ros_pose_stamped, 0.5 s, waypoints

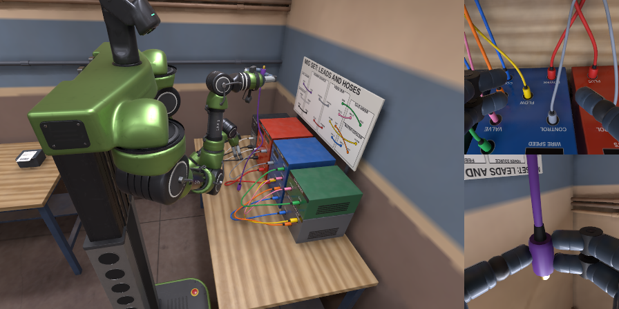R 483 250 789, 64 77 -4, -77 64 0, 14, tips 0 -16 128, 12 16 130, -12 16 130. L 462 432 281, 34 -6 -94, 17 99 0, 60, tips 0 39 138, 12 -38 139, -12 -38 139. Base. Camera 143 -664 1061, 20 80 -56, 98 -22 4
right_pose: {position: {x: 0.4828, y: 0.2498, z: 0.7888}, orientation: {x: -0.306, y: 0.654, z: 0.292, w: 0.628}}
right_gripper: {position: 0.0144}
right_thumb: {thumb_x: 0.0000, thumb_y: -0.0156, thumb_z: 0.1280}
right_index: {index_x: 0.0115, index_y: 0.0159, index_z: 0.1298}
right_middle: {middle_x: -0.0115, middle_y: 0.0159, middle_z: 0.1301}
left_pose: {position: {x: 0.4618, y: 0.4324, z: 0.2813}, orientation: {x: 0.085, y: 0.981, z: -0.016, w: 0.174}}
left_gripper: {position: 0.0601}
left_thumb: {thumb_x: 0.0000, thumb_y: 0.0391, thumb_z: 0.1377}
left_index: {index_x: 0.0115, index_y: -0.0381, index_z: 0.1387}
left_middle: {middle_x: -0.0115, middle_y: -0.0381, middle_z: 0.1386}
base: {forward: 0.0000, left: 0.0000, turn_left: 0.000}

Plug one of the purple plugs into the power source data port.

right_pose: {position: {x: 0.4824, y: 0.2492, z: 0.7889}, orientation: {x: -0.306, y: 0.654, z: 0.292, w: 0.628}}
right_gripper: {position: 0.0003}
right_thumb: {thumb_x: 0.0000, thumb_y: -0.0100, thumb_z: 0.1247}
right_index: {index_x: 0.0115, index_y: 0.0100, index_z: 0.1270}
right_middle: {middle_x: -0.0115, middle_y: 0.0102, middle_z: 0.1275}
left_pose: {position: {x: 0.4617, y: 0.4321, z: 0.2815}, orientation: {x: 0.085, y: 0.981, z: -0.015, w: 0.174}}
left_gripper: {position: 0.0603}
left_thumb: {thumb_x: 0.0000, thumb_y: 0.0390, thumb_z: 0.1369}
left_index: {index_x: 0.0115, index_y: -0.0378, index_z: 0.1380}
left_middle: {middle_x: -0.0115, middle_y: -0.0377, middle_z: 0.1380}
base: {forward: 0.0000, left: 0.0011, turn_left: 0.000}
